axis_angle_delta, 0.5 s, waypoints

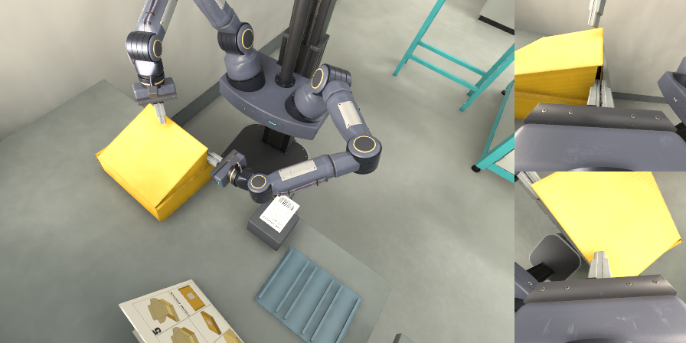R 526 -172 188, 15 19 -97, 78 -62 0, 0. L 517 -13 114, -17 -96 -23, -98 15 9, 2. Base. Camera 960 334 927, -50 -19 -84, -51 86 11

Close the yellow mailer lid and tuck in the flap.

right position: -0.5 0.0 -1.2; rotation: 0.91 -0.15 -0.38 0.1
left position: -0.5 0.1 -0.9; rotation: -0.09 0.97 -0.22 1.3; gripper: 0.0
base: 0.0 0.0 0.0
